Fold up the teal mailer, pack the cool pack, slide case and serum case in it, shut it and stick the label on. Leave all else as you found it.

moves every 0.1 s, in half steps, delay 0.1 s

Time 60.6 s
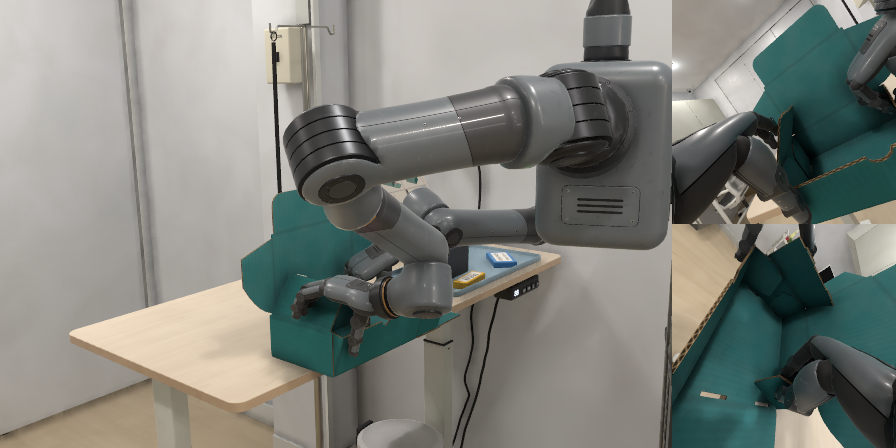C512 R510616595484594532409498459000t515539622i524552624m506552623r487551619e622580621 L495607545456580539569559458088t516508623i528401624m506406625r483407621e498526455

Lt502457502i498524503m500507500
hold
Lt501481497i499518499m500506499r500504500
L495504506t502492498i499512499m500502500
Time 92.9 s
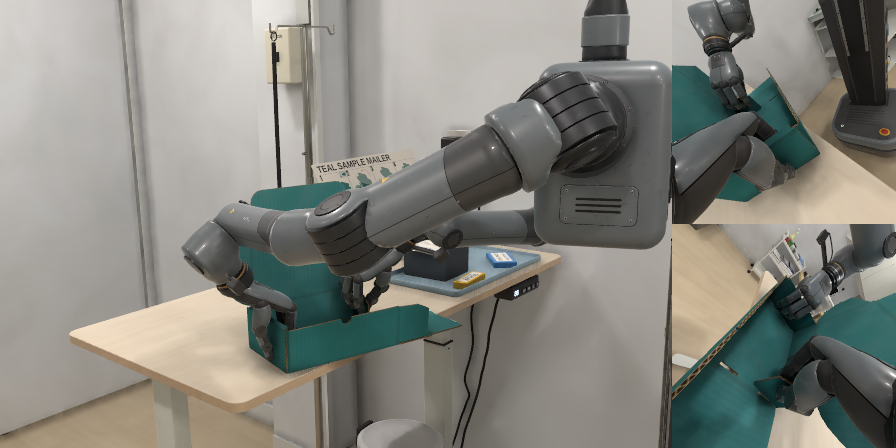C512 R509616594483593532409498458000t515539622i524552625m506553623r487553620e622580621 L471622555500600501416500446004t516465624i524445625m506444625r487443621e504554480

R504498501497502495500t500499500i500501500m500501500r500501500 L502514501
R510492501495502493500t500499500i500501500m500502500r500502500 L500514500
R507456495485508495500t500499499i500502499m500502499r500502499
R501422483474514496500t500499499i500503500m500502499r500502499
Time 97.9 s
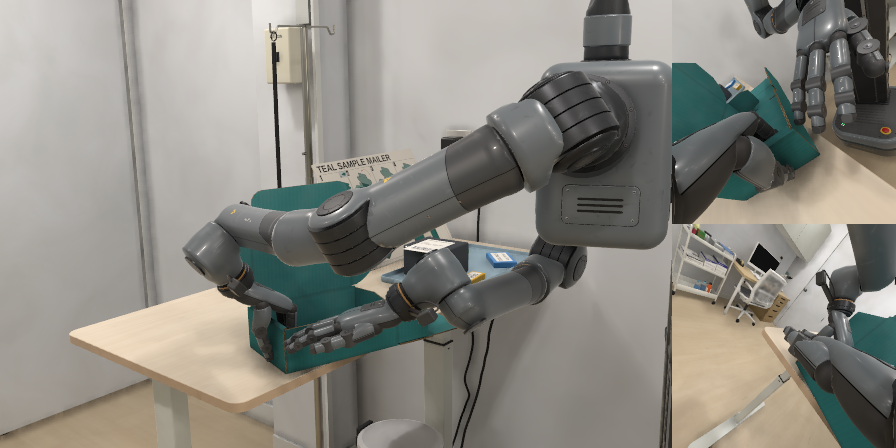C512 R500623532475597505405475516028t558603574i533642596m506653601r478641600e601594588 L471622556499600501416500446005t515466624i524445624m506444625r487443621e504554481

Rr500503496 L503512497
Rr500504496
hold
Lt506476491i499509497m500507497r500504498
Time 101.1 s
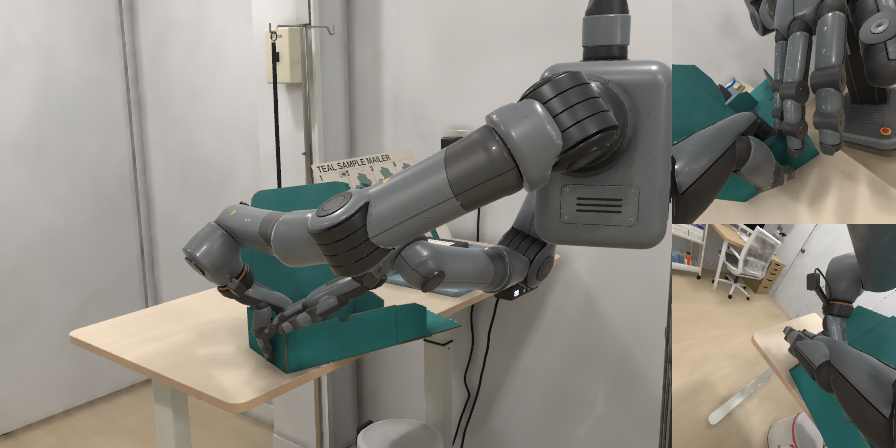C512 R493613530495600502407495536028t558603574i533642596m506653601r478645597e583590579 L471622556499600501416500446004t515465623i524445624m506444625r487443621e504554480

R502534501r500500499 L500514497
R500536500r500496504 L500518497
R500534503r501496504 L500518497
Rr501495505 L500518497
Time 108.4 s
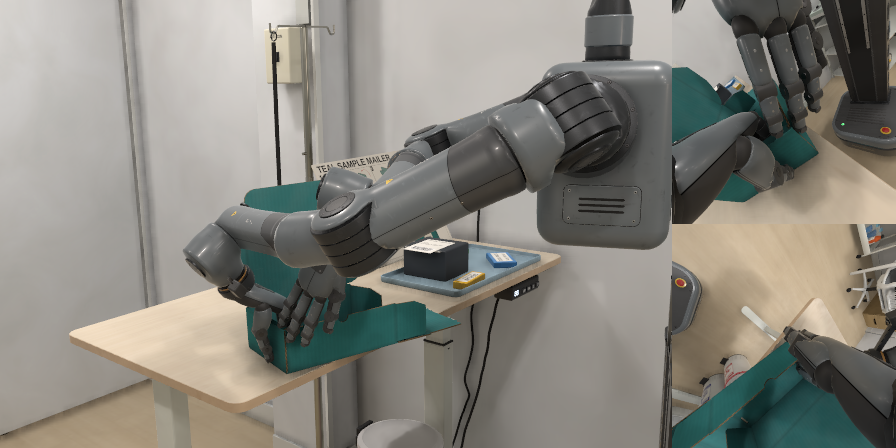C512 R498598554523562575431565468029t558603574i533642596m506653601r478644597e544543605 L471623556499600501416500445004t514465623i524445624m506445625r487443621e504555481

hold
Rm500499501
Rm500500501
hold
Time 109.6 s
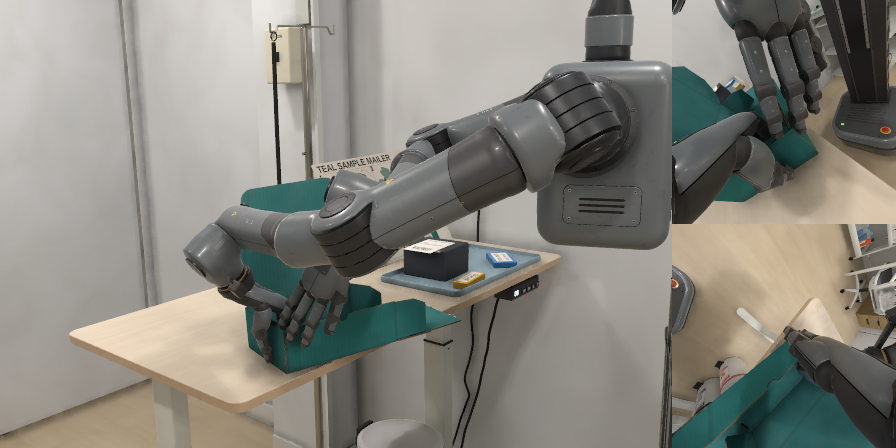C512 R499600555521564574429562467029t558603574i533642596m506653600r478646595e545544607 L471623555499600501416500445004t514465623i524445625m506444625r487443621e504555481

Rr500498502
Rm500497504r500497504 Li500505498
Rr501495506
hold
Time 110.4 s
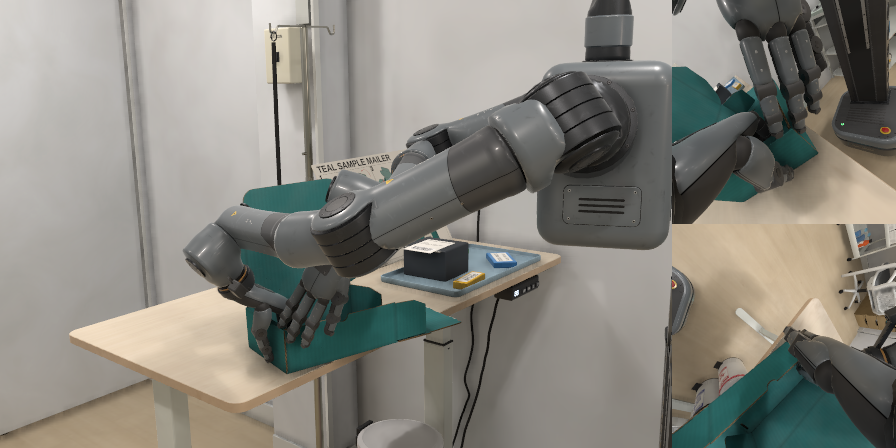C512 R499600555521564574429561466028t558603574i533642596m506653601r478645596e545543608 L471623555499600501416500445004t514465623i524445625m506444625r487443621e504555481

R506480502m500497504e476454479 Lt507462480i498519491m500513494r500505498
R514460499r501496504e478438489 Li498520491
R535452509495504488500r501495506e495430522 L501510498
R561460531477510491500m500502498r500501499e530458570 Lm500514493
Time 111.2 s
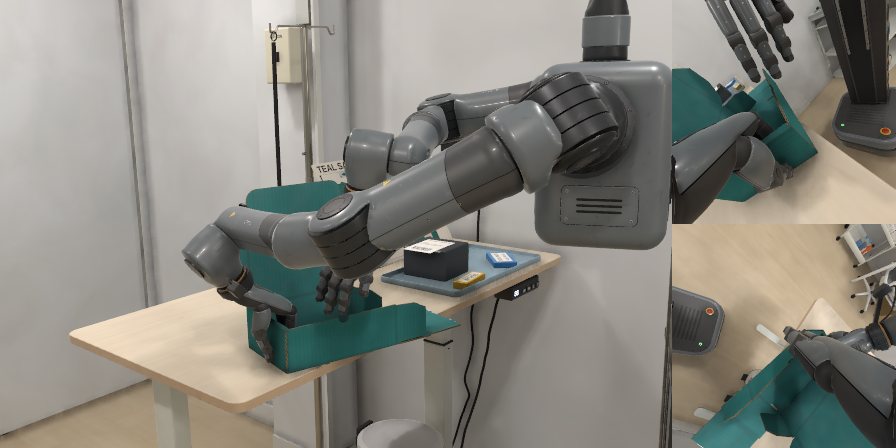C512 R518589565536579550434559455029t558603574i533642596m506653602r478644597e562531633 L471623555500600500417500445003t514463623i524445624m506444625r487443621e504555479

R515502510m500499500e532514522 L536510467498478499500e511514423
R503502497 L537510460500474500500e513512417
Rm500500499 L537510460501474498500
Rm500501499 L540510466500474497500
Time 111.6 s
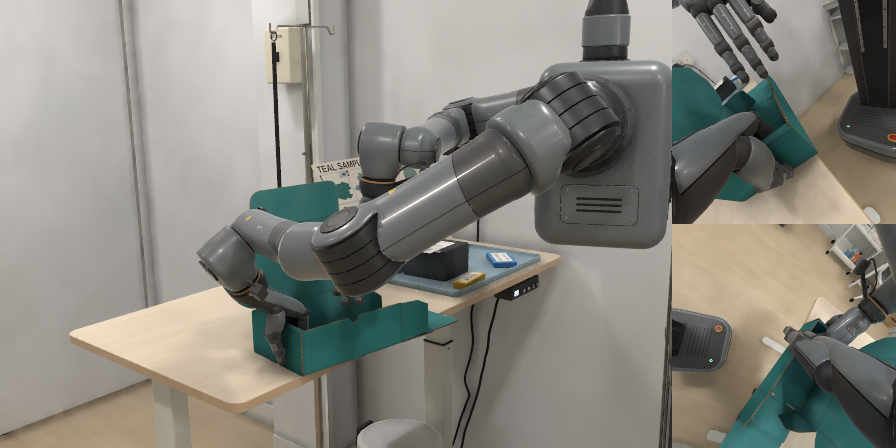C512 R522589567538582544433557452028t558603574i533642596m506652602r478644597e566533636 L478623549499600501427500432003t514463623i524445624m506444625r486443621e507558461

R500502503498500499500 L534510479497480497500
L519510490
R500500503
hold
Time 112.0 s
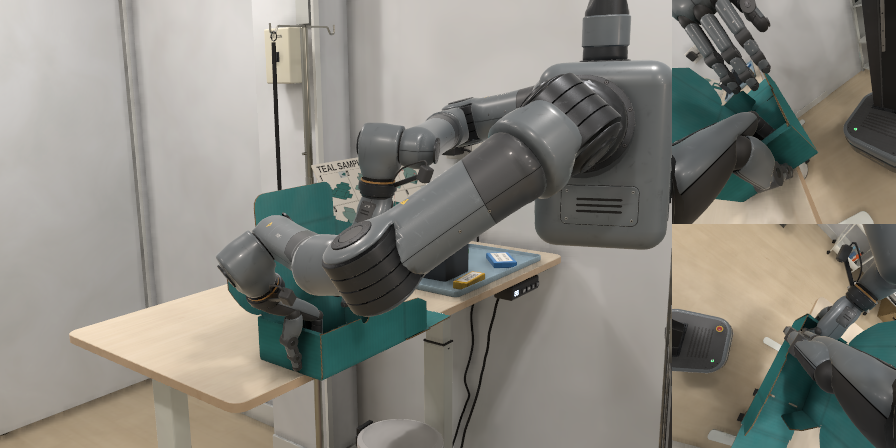C512 R522589567538582543433557452029t558603574i533642596m506653601r478644597e566533636 L483623546499600500435500424003t514463623i524445624m506444625r487443621e509559455

hold
hold
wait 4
L501510496500498500500 B500500499
R502500501500502500500 L500510494 B499500497
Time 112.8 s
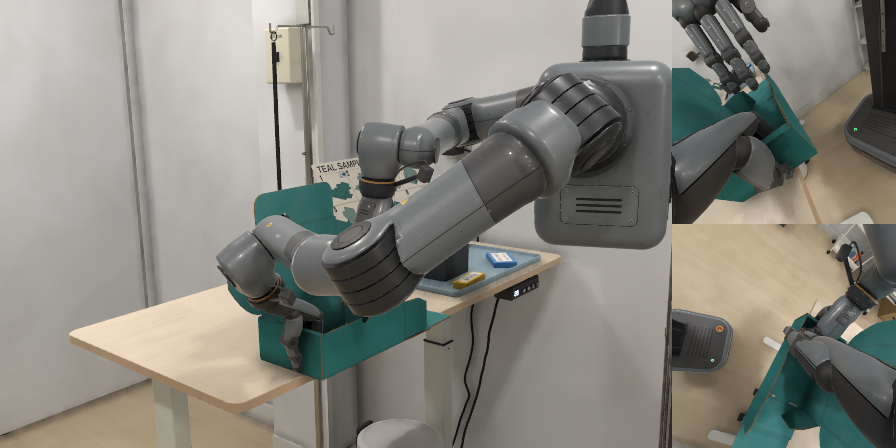C512 R522589567538582543433557452029t558603574i533642596m506653601r478644597e566533636 L483623546500600500435500424003t514463623i524445624m506444625r487443621e509559454

R502500504 L498510493 B498500494
R503500505500502500500 L495510493 B498500491
R504500508500502500500 L495510493498498499500 B498500489
R502502510500502500500 L495510493498496499500 B497500487
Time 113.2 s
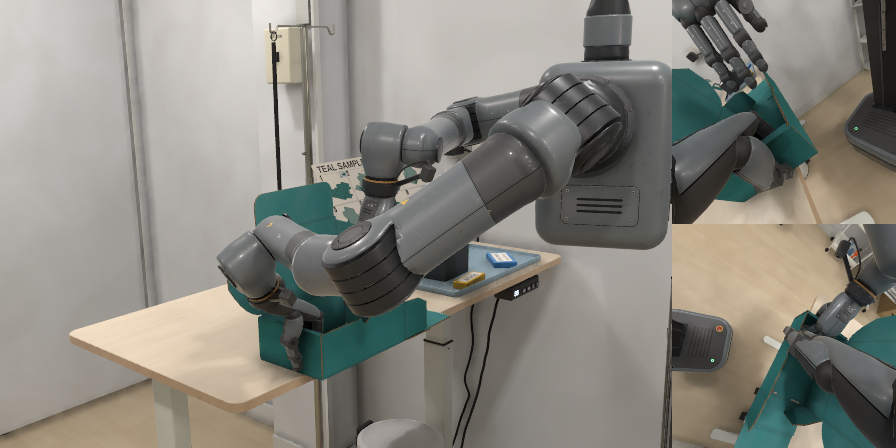C512 R524589569540582542432557454029t558603574i533642596m506653601r478644597e571532637 L483623546499600501434500425003t514464623i524445624m506444625r487443621e509558456

R501502508500502500500 L493510489498496499500 B496500485
R503500505500502500500 L490510484498496499500 B496500484
R502500504 L490510478498494499500 B496500483
L488510477498494499500 B496500482
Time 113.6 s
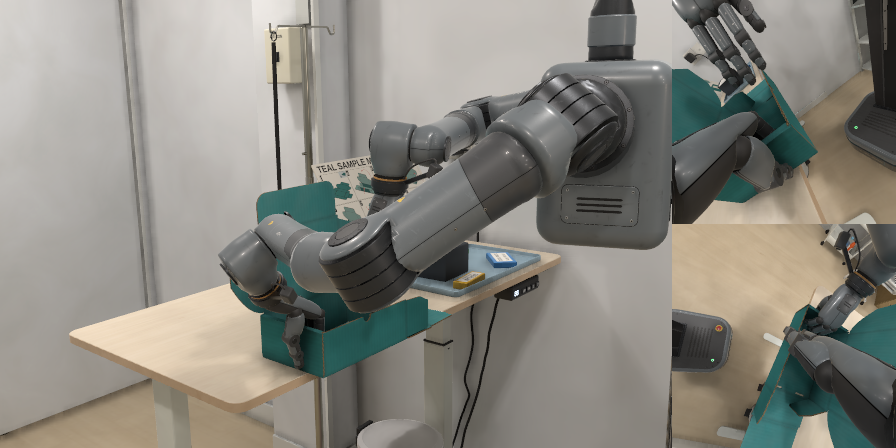C512 R529589574542582539429557458029t558603574i533642596m506653601r478644597e579532639 L483623548499600500433500425003t514464623i524445624m506444625r487443621e508558457

R499502504500502500500 L487510476500494497500 B495500480
R502502507 L485510474498492499500 B495500479
R503500505 L485510471500492500500 B495500479
L483510470500492500500 B494500478
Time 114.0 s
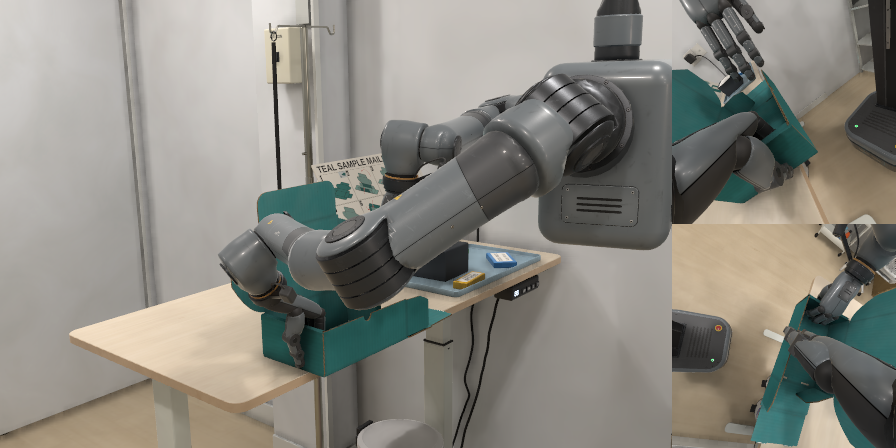C512 R535589578545582536426557464029t558603574i533642596m506653601r478644597e590532640 L484623550499600500433500426003t514464623i524445624m506444625r487443621e507557458

R500500503 L482510469498492499500 B494500477
L482510466498492499500 B494500476
L482510466498492499500 B494500477
R500502503500502500500 L482510466498490499500 B494500476
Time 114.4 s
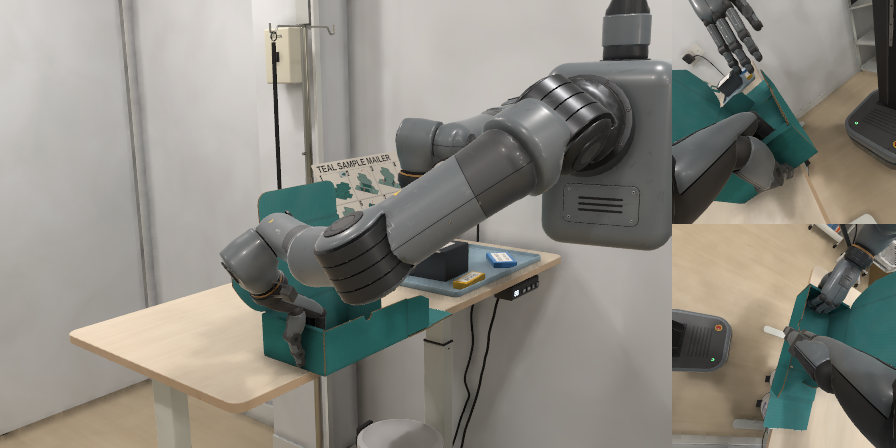C512 R543589583547582533423557469029t558603574i533642596m506653601r478644597e601532640 L484623550499600500432500426003t514464623i524445624m506444625r487443621e507556459

L482510466498490499500 B494500476
L482508466500492500500e504488474 B494500477
L481508463500492500500 B494500477
R497500500 L481510463498490499500 B495500478
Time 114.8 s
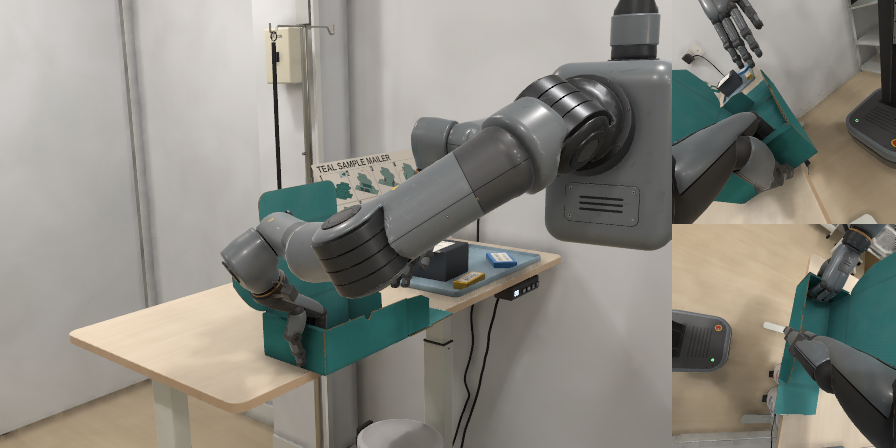C512 R550589586550582529421557475029t558603574i533642596m506653601r478644597e613532640 L484623551499600500432500427003t514464623i524444624m506444625r487443621e506553459

L483508464498490499500 B495500479
R496500499 L483508464498492499500 B495500480
R496502499498498499500 L483508464498492499500 B495500481
L483508464498492499500 B495500482
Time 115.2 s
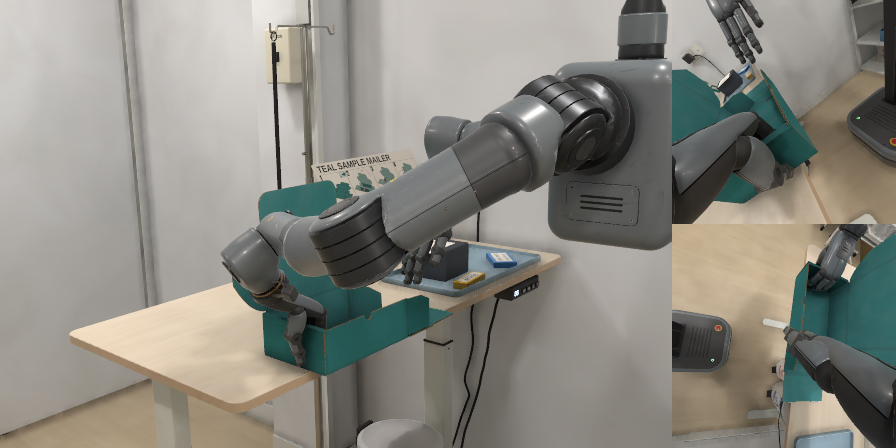C512 R556589589551582526420557480029t558603574i533642596m506653601r478644597e622532638 L484623550500600500432500426003t514463623i524444624m506444625r487443621e505551459

R497500497500498500500 L484508466500492500500 B496500484
R495500496 L486508464500492500500 B496500486
R494500495 L486508467498492499500 B496500487
R494500495500498500500 L486508470498494499500 B497500488
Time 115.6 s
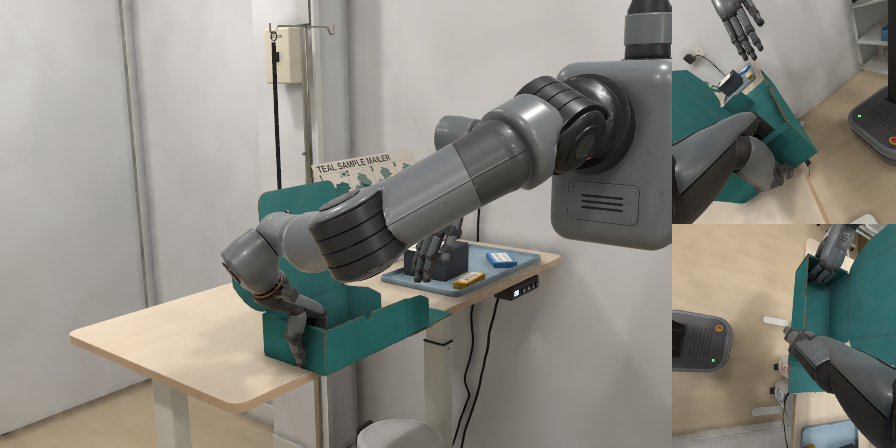C512 R561589590553582524419557483029t558603574i533642596m506653601r478644597e628532636 L484623549499600501433500426003t514463623i524444625m506444625r487443621e505549458

R494500498 L489508472498494499500 B498500491
R494500498 L491508477 B498500493
R493500496500498500500 L493508478498496499500 B499500494
R494500495 L494508482
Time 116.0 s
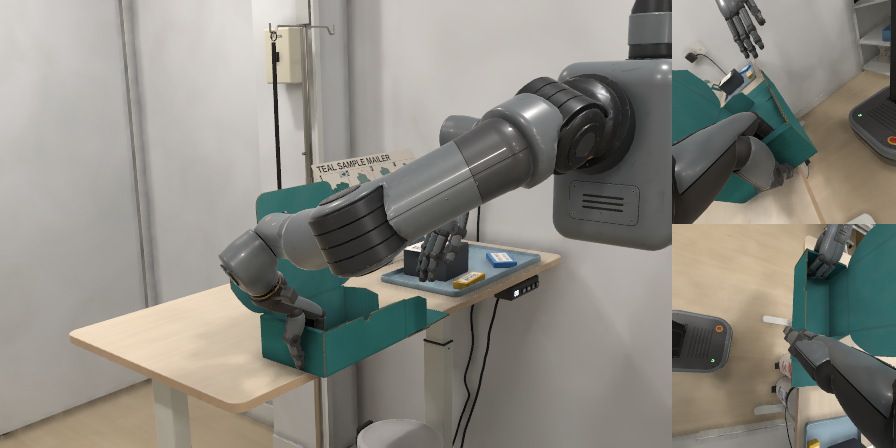C512 R563589591553582523419557484029t558603574i533642596m506653601r478644597e631532635 L484623548500600501434500425003t514463623i524444625m506444625r487443621e505548457

R494500495 L495508485497498500500 B499500499
R493500496500498500500 L495508485497498500500
L499508486500498500500
R497500497
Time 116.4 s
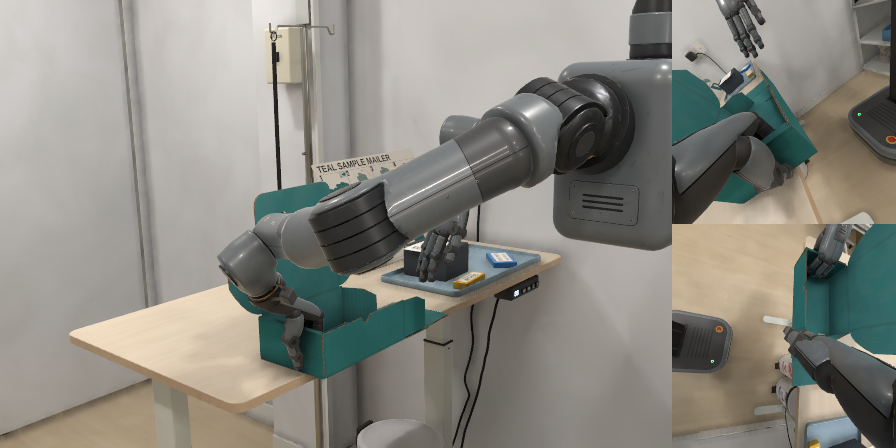C512 R562589590552582523419557483029t558603574i533642596m506653601r478644597e630533635 L483623546500600500435500424003t514463623i524444625m506444625r487443621e506547456

L500508494
Lt508464481m500515492
hold
hold
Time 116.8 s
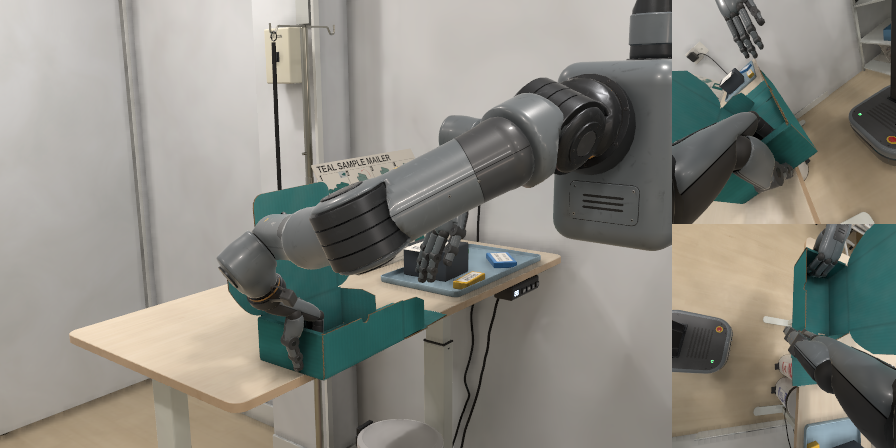C512 R562589590552582523419557483029t558603574i533642596m506653601r478644597e630533635 L483623546500600501435500424003t515463623i524444625m506444625r487443621e506547456

L498500499500500500500
hold
hold
hold
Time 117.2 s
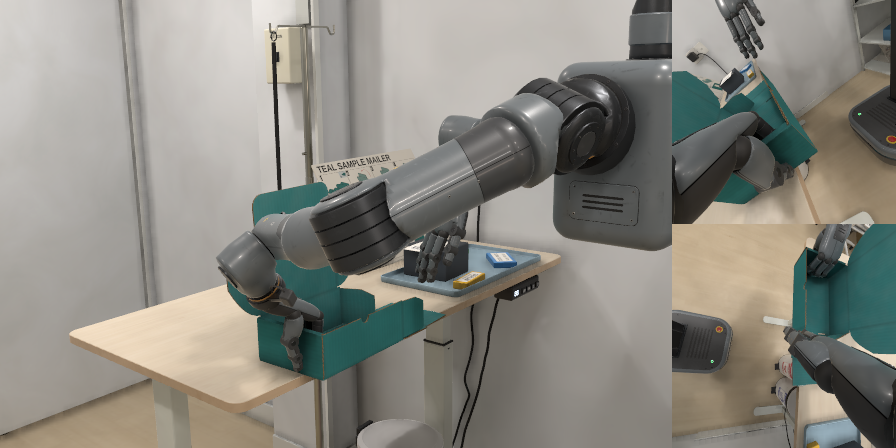C512 R561589590553582523419557483029t558603574i533642596m506653601r478644597e630533635 L483623545500600501435501424003t515463623i524444625m506444625r487443621e506547455

hold
R492516540484486518500 L502502501t503480493i499510496m500508497r500502499
R481532581472470536500 Lt500499500i500501500m500501500r500500501
R480540598469468542500 L500500503t500501500i500499500m500499500r500499500
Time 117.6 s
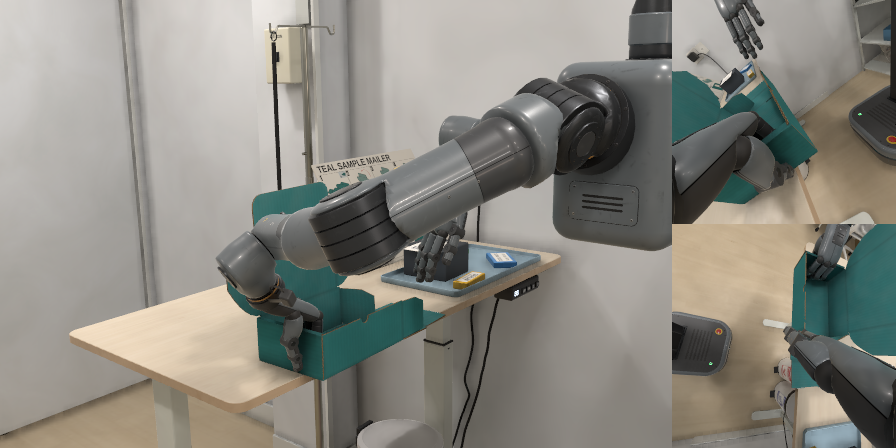C512 R559591595543588521416548473029t558603574i533642596m506653601r478644597e641534636 L483623545500600501435501424004t515464623i524444625m506444625r487443621e506547455

R475544600472470539500 L500502506t500501500i500498500m500498500r500498500
R461548593480478530500 L497502510499498502500t500501499m500498499r500497499
R447550584489488519500 L491500513496498502500t500501500i500497500m500497500r500497500
R439552572494494510500 L490500515496498502500t501508500i501492500m500492500r499492500
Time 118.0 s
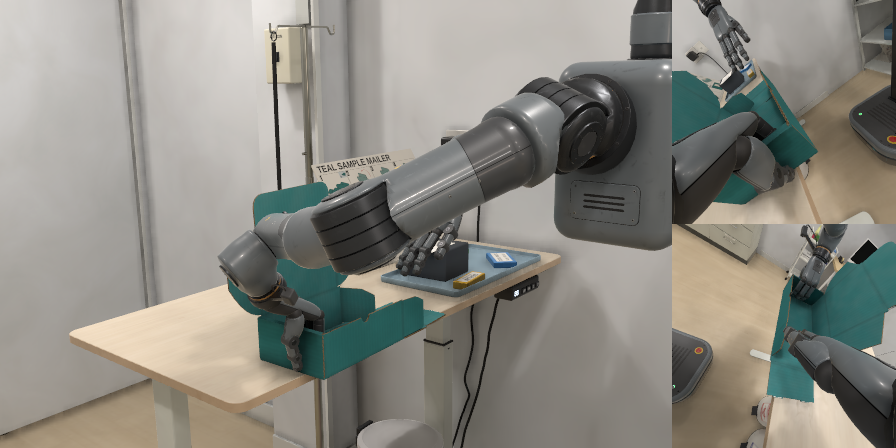C512 R552601615517598510416519450029t558603574i533642596m506653601r478644597e649538635 L483623547499600500435499424009t515467623i525441625m506441625r486441621e505548457

R435556561496496507500 L491498516t502514500i501487500m500487500r499488500
R432564537e432534487 L494498516497498503500t502517500i502484500m500486499r499489500
R434566512500498503500e429534482 L495498515t501517500i502483500m500484500r499488500
R455544501e452524485 L494498516496498502500t500513500i501485500m500485500r499484500
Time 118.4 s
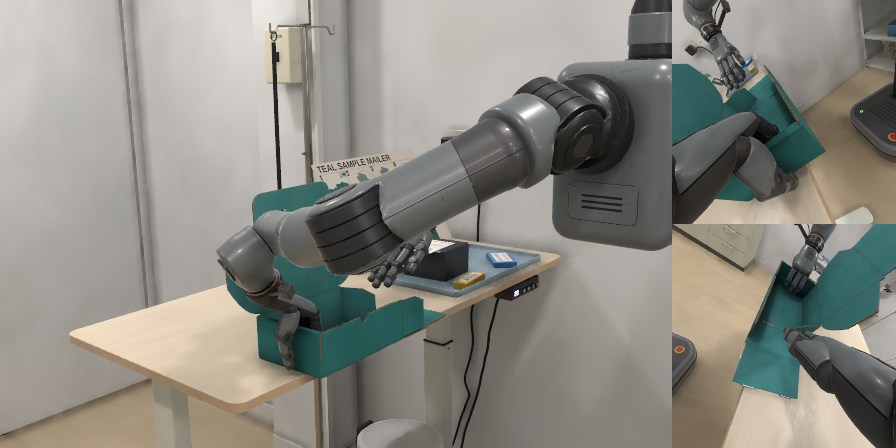C512 R537615626513599507417514447029t558603574i533642596m506653601r478644597e634545632 L481623551497600497437496423039t517482623i526426625m506427624r485428621e504549461

R480518496e480510493 L493498515496498502500
R494504498 L496498517497498503500
L496496517497498503500
L495498515497498503500
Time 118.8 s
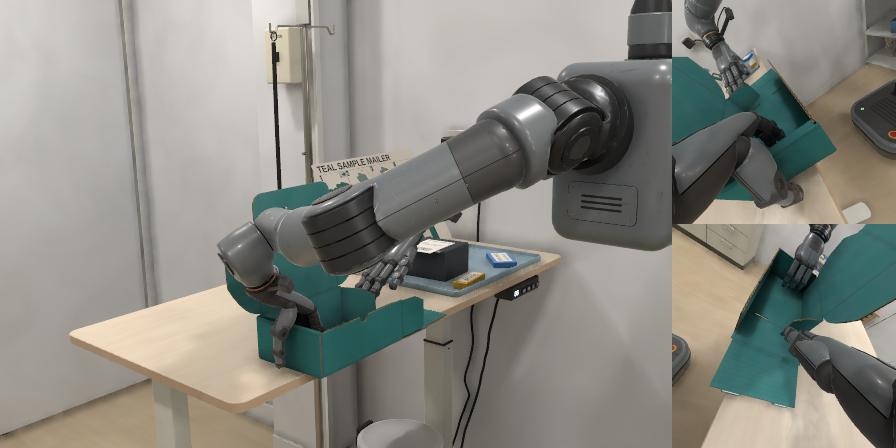C512 R533619626512599507417514446029t558603574i533642596m506653601r478644597e631547631 L480622554496600495438493422061t516492623i527414625m506414625r484414621e503549464

L495502515497498503500
R495500493 L496514507
R490500484500502500500 L499522502
R486502464500504500500 L500530497
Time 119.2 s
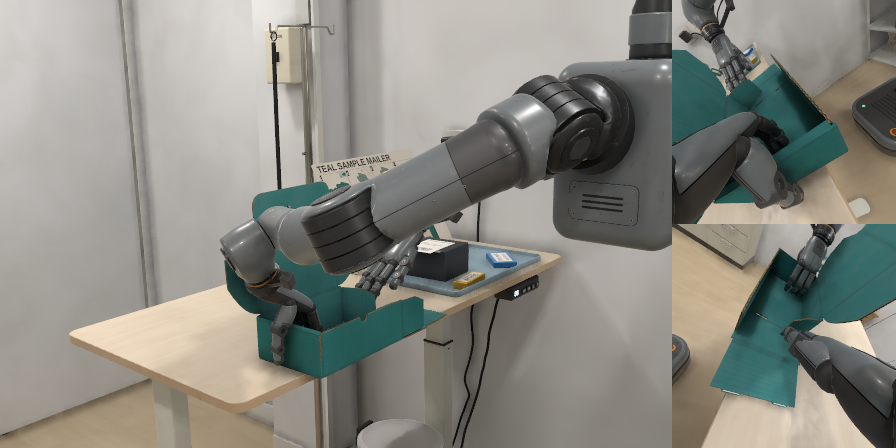C512 R532619625512599507417514446029t558603574i533642596m506653601r478644597e631547631 L479623557495600494439492421061t516492623i527415625m506415624r484414621e503550467

R485504450500506500500 L500540497
R494502442500508500500i500500501 L498544496m500498500
R502496442500508500500 L497544495t501500501m500496501
R497492448498510499500i500500501 L497544495i500497501
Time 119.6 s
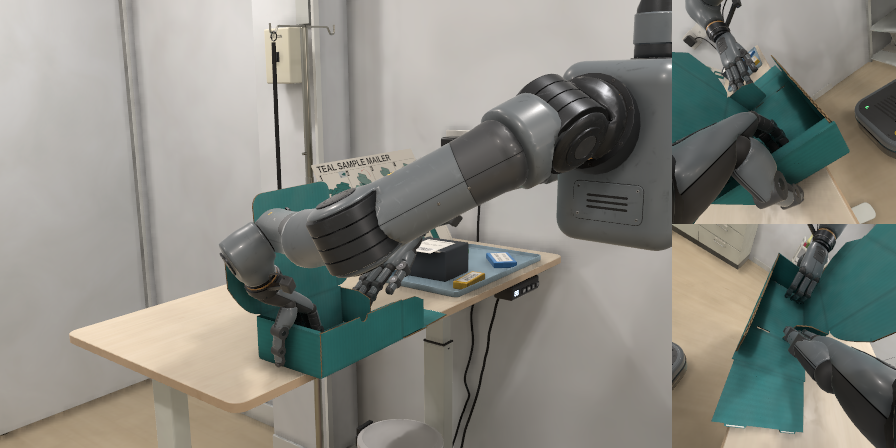C512 R532618613512599507414514451029t558603574i533643596m506653602r478644597e632549630 L479623557496600496438495421060t516493623i527416624m506417624r484414621e503551467

R485492450498510499500i500500499 Li500496501m500495501
R471500451498510499500i500502498
R462508452500508500500 Li500495501m500494501
R469510463500506500500i500501498m500501499
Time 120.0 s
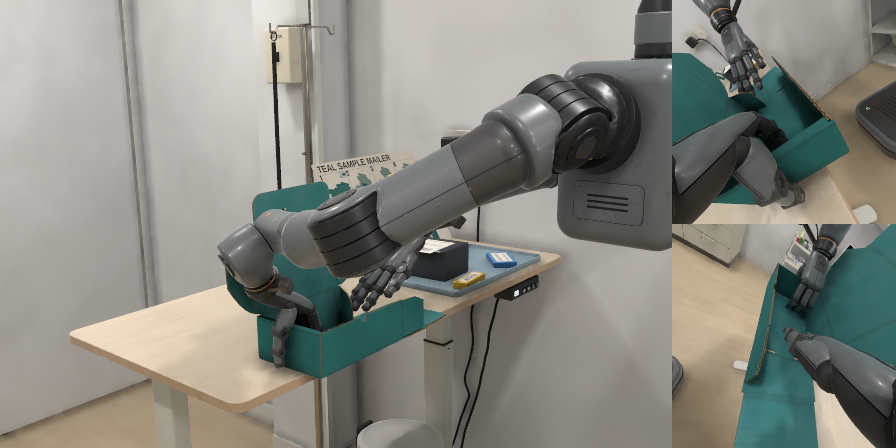C512 R529617601512599506410514458028t558603574i533642598m506652602r478644597e628552628 L479623557497600497438495421061t517494624i527416624m506417624r484414621e503552468

R483508483i500502498 Lm500493501
R509504526498494499500 Lt500498499i500495501
R531502563498488499500i500501498r500501498 Li500494501m500493502
R528502581500488500500i500502498e534470521
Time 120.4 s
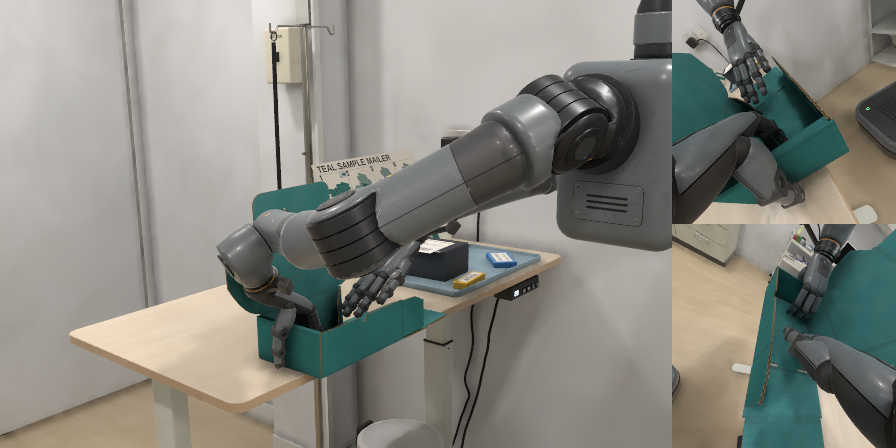C512 R529617601512599506411514457029t558603574i533643597m506653601r478644598e631551629 L479623557497600497438496421060t517492624i527416624m506415624r484414621e503552468

R517504588500490500500r500500499 Lm500493502
R514502588498490499500i500501498 Li501493501
R518502578498492499500i500502498r500500501 Lm500492502
R511502552498496499500 Lt500501501i501492501
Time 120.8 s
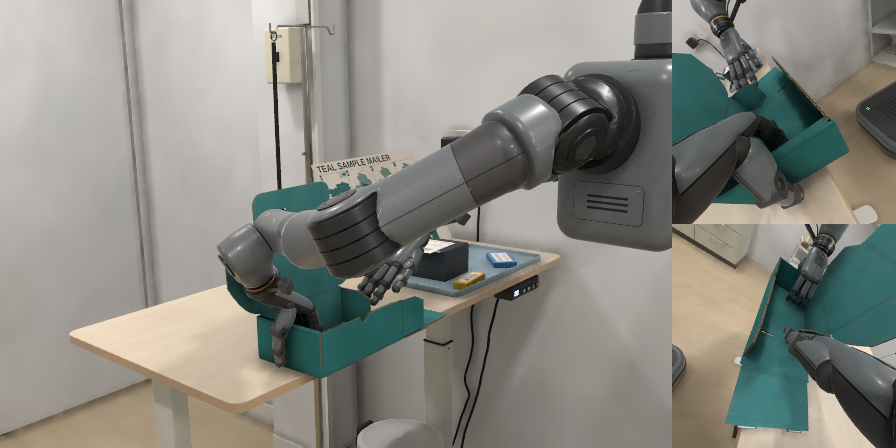C512 R535617618511599507415513450028t558603574i533642598m506653601r478644596e636546632 L479623557497600497438496421060t517491623i527416625m506415624r484414621e503552467

R502504523i500501498
Ri500502498 Lm500492501
Li501491500
Ri500501498 Lm500492501
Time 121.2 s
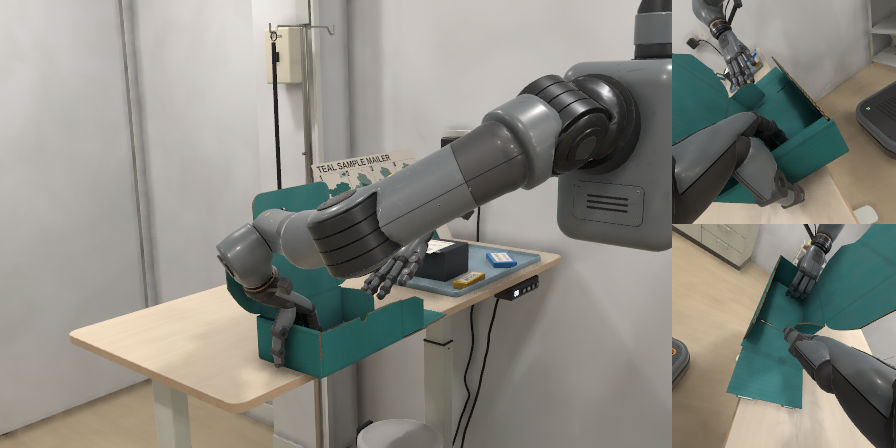C512 R537616622511599507415513449029t558603574i533642597m506653601r478644597e636546632 L479623557497600497438496421061t517493624i527416625m506414625r484414621e503552467

Ri500502498 Lt500498500i500497500m500499501r500504500
R492508506 Lt500494500i500501500m500502500r500505500
R489510509i500501498 Lm500502500
R487508510i500502498 Lt500494500i500501500m500503500r500504500
